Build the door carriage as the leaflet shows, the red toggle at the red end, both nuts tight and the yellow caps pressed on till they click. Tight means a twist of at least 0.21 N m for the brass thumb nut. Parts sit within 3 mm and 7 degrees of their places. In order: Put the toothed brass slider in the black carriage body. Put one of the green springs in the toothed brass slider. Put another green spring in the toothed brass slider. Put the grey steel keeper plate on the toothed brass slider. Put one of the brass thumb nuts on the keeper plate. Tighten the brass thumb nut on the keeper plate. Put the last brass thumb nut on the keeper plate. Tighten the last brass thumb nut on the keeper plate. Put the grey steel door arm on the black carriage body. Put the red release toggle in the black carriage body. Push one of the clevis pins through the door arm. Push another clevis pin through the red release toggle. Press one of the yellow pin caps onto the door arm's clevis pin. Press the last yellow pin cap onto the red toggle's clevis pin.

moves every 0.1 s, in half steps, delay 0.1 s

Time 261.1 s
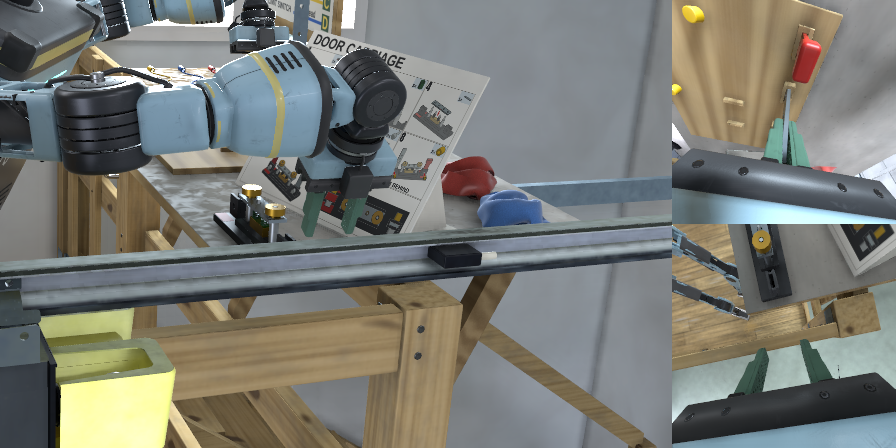C518 R506608594484593534591500541045e443567547 L472609800514594469591500541006e392576798

L499464497
L495448490
L488442479
L471458456
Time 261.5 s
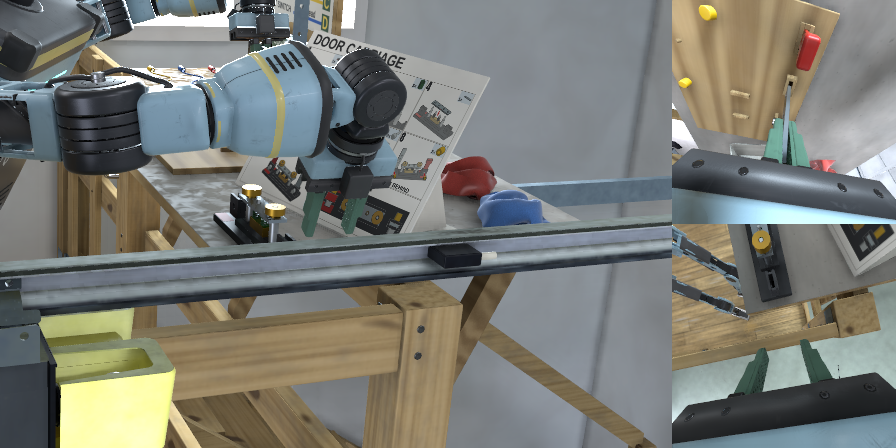C518 R506608594484593534591500541045e443567547 L471601798514594469591500541006e393575798

L454480433
L447492422497498501500
L447494420e454512503
L452496420e459514503
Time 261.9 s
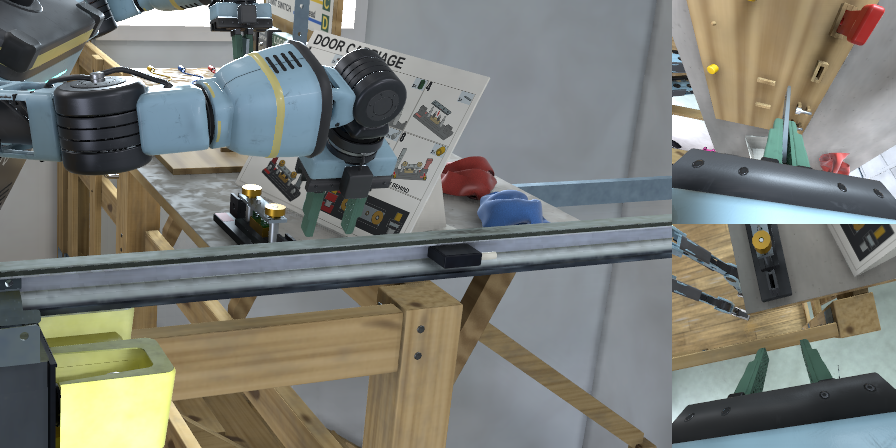C518 R506608594484593534591500541045e443567547 L462596784514594469591500542006e385576799

L457496417e470512500
L471494414
L486496408
L498494404
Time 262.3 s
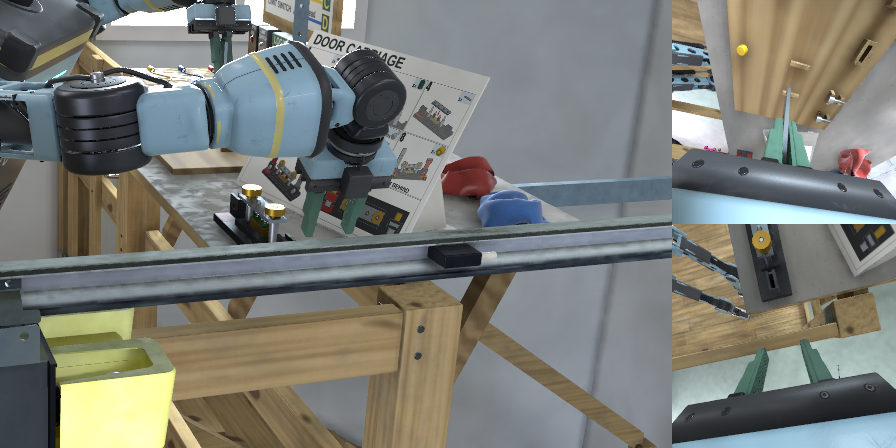C518 R506608594484593534591500541045e443567547 L454595764514594469591500542006e380578799

L505496402
L504496404
L501494405
L501494405
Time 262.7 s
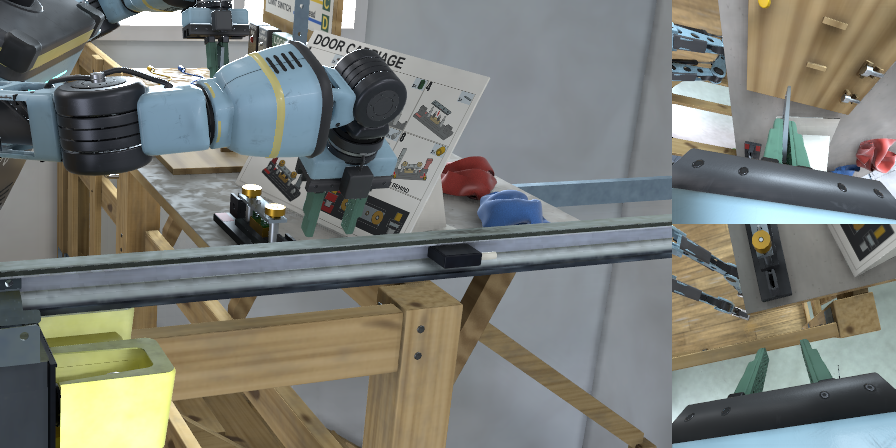C518 R506608594484593534591500541045e443567547 L455595746514594469591500542006e386576799

L504496404
L512494405
L520492405e587476475
L527490406e590470468
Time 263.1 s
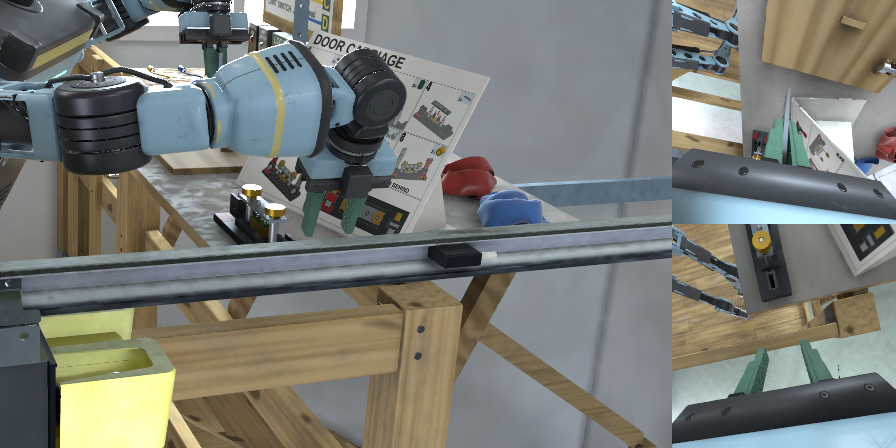C518 R506608594484593534591500541045e443567547 L457593723514594469591501542006e406572795

L531490407e593466458
L531490407
L530488409
L530488409
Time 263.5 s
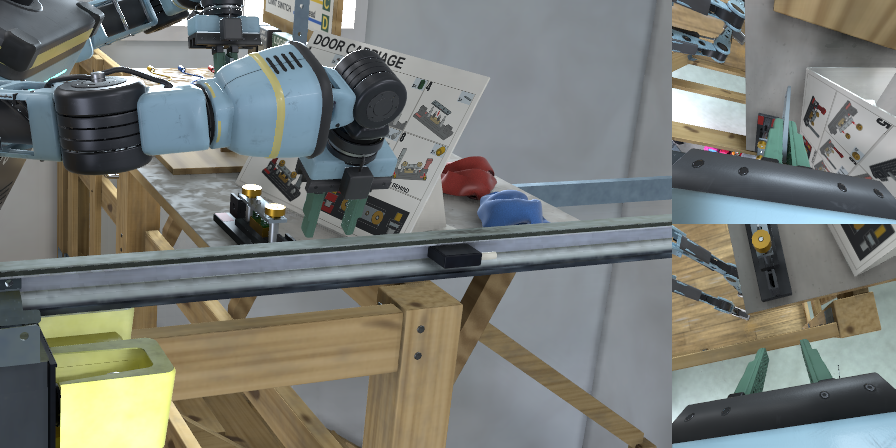C518 R506608594484593534591500541045e443567547 L464591702514594469591501542006e426565786

L532492409
L532494409
L531494411e565476430
L531496411e559478428
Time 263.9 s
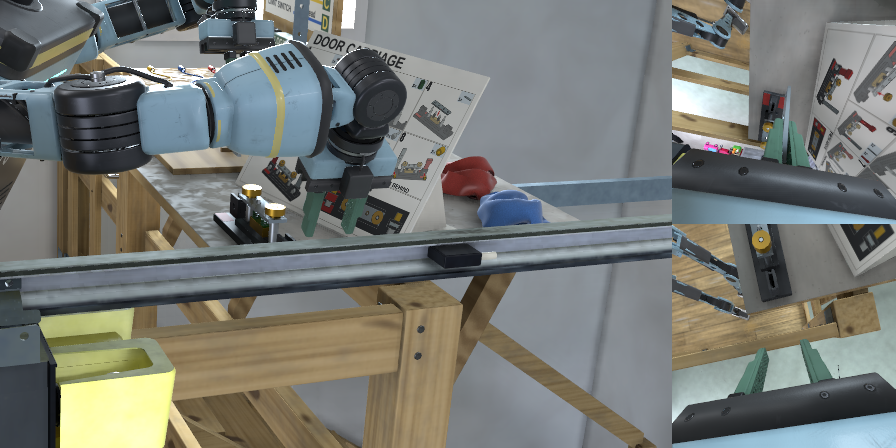C518 R506608594484593534591500541045e443567547 L470590685514594468591501542006e439562775

L533498412e554480424
L534498410e549480420
L534498410
L532496409
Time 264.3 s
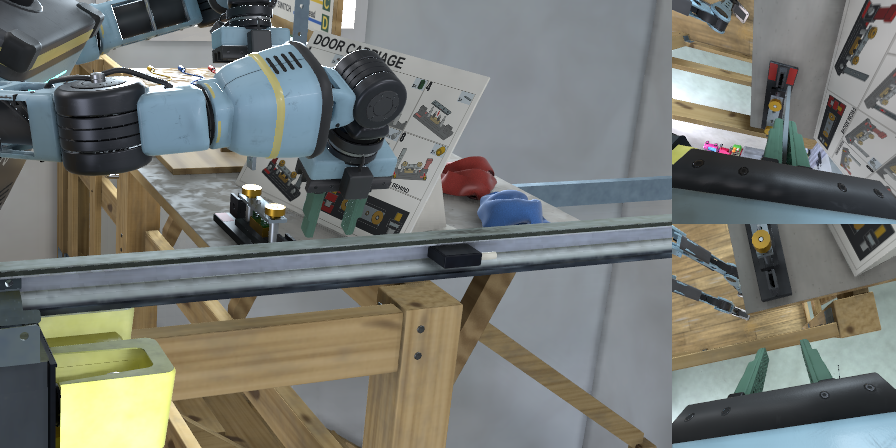C518 R506608594484593534591500541045e443567547 L477590666514594469591501542006e451557758

L529498411
L531498411
L532498414
L532500414e518490413
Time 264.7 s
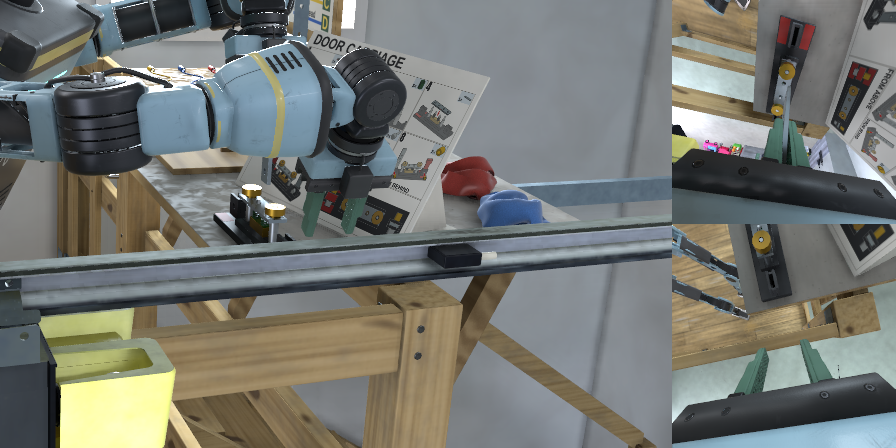C518 R506608594484593534591500541045e443567547 L484589647514594469591501542006e459556739

L531500411e512490411
L533498412e509496408
L535506417e505500408
L526520439
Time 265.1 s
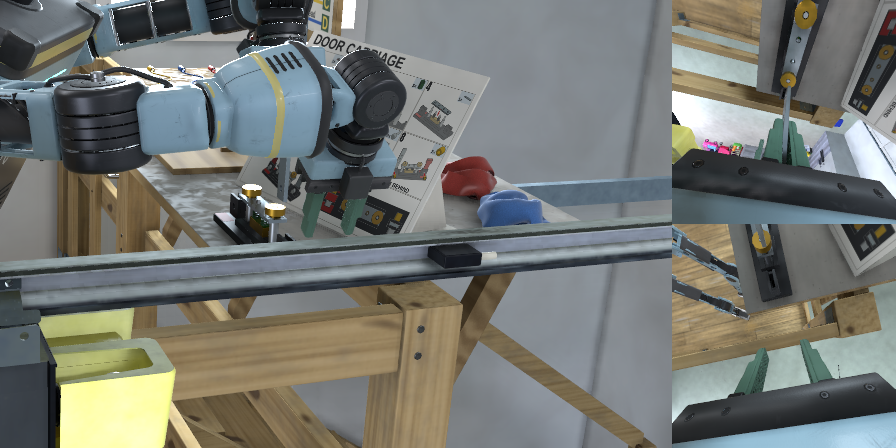C518 R506608594485593534591500541045e443566547 L492590625514594469591501542006e462554715

L514538467
L506536489
L503534499
L500520500
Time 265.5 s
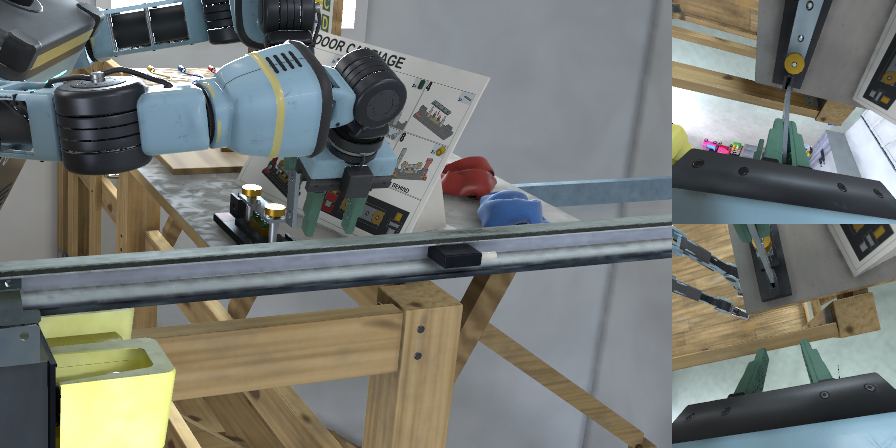C518 R506608594484593534591500541045e443567547 L494598621514594468591501542006e463558711

hold
L499498502
hold
hold
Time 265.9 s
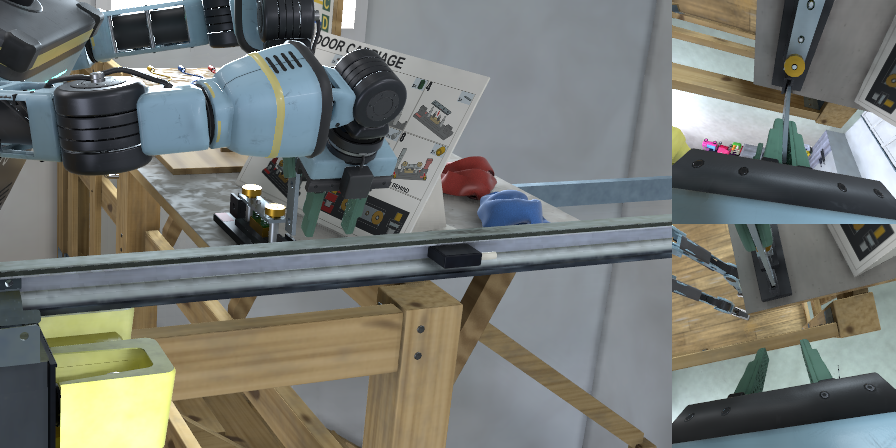C518 R506608594484593534591500541045e443567547 L494599621514594468591501542006e463559711

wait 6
L498502499
L497504501502500501500
L497506503
L495506502
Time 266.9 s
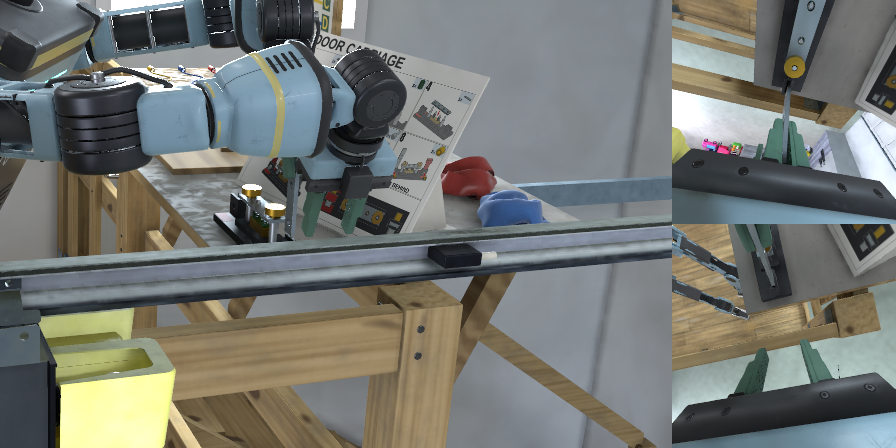C518 R506608594484593534591500541045e443567547 L494599621514594469591501542006e463559711

hold
hold
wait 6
L498500499
L498502499
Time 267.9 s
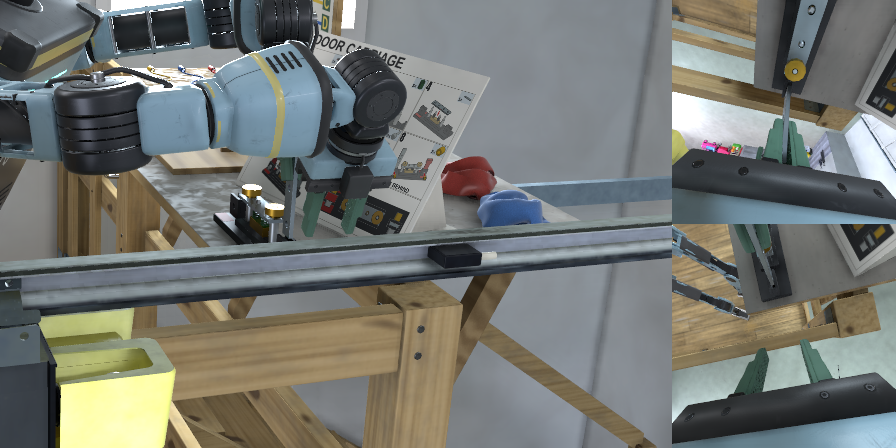C518 R506608594484593534591500541045e443567547 L493600621514594469591501542006e464559711

hold
L501502498
L501504498
L500504500
